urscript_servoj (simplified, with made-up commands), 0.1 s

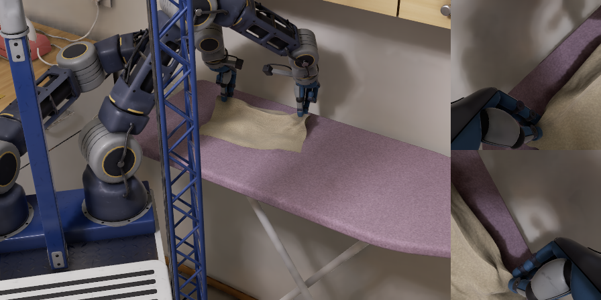R joints 73 29 -3 99 31 38 -67, 389 -624 928, -18 10 -98, 84 -50 -21, 0, tips 13 28 104, 16 40 105, 5 38 105, -8 35 47. L joints -32 80 97 66 -106 90 64, 507 -448 928, -17 12 -98, -81 55 21, 0, tips 13 -31 105, 22 -40 105, 6 -44 107, -8 -35 48. Torso joints 462. Camera -1206 -165 1906, 82 -13 -55, -18 -98 -3
right: servoj([1.2696, 0.5022, -0.0523, 1.7235, 0.5486, 0.6658, -1.1745])
right: rq_move(255)
right: set_thumb([0.013, 0.028, 0.104])
right: set_index([0.016, 0.040, 0.105])
right: set_middle([0.005, 0.038, 0.105])
right: set_ring([-0.008, 0.035, 0.047])
left: servoj([-0.5665, 1.3920, 1.7005, 1.1584, -1.8507, 1.5704, 1.1105])
left: rq_move(255)
left: set_thumb([0.013, -0.031, 0.105])
left: set_index([0.022, -0.040, 0.105])
left: set_middle([0.006, -0.044, 0.107])
left: set_ring([-0.008, -0.035, 0.048])
set_torso([0.462])

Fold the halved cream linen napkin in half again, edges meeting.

right: servoj([1.2938, 0.4077, -0.0568, 1.7865, 0.5600, 0.6855, -1.1772])
right: set_thumb([0.014, 0.048, 0.096])
right: set_index([0.016, 0.029, 0.100])
right: set_middle([0.004, 0.028, 0.099])
right: set_ring([-0.009, 0.036, 0.047])
left: servoj([-0.5186, 1.3442, 1.7226, 1.2588, -1.8250, 1.5905, 1.1382])
left: set_thumb([0.015, -0.055, 0.095])
left: set_index([0.017, -0.030, 0.100])
left: set_middle([0.004, -0.031, 0.100])
left: set_ring([-0.008, -0.036, 0.047])
